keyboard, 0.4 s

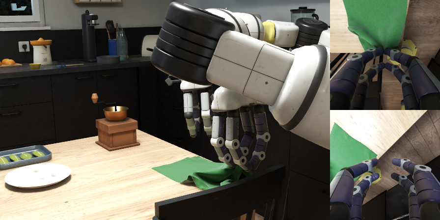R 127 385 1449, 10 99 -2, 21 0 98, 43, tips 29 -34 234, 29 34 235, -29 34 235, -29 -34 235. L 213 399 1128, 7 99 -12, 85 0 53, 0, tips 30 10 236, 29 -14 235, -29 -10 236, -29 10 236. Camera 1232, 0 21 98, 100 2 0

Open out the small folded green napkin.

R> x1 L> a18 r27 s16 thumb 0 -1 -1 index 0 2 -1 middle 0 2 -1 ring 0 -2 -1
